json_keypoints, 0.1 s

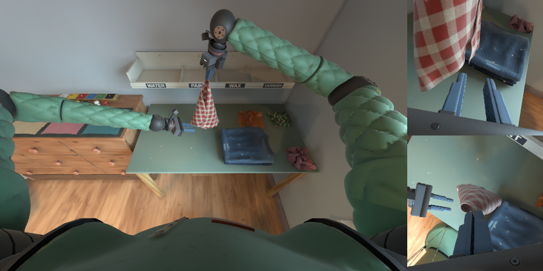R 748 -21 1282, 19 20 -96, 72 -69 0, 1. L 672 72 1002, 26 -83 -50, -95 -31 0, 26. Base. Head 0 52. Camera 141 2 1621, 61 0 -79, 0 -100 0
{"right": {"points": [724.6, -44.6, 1397.5, 740.2, -13.5, 1282.2, 755.5, -28.3, 1282.3]}, "left": {"points": [640.3, 171.7, 1061.8, 650.3, 65.5, 1002.2, 693.8, 79.4, 1002.2]}, "base": [0.0, 0.0, 0.000], "head": [0.000, 0.906]}

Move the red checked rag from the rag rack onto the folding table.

{"right": {"points": [724.3, -44.2, 1397.8, 740.2, -13.3, 1282.5, 755.0, -27.6, 1282.5]}, "left": {"points": [643.3, 167.0, 1062.1, 653.3, 61.7, 1000.9, 696.8, 75.7, 1001.0]}}
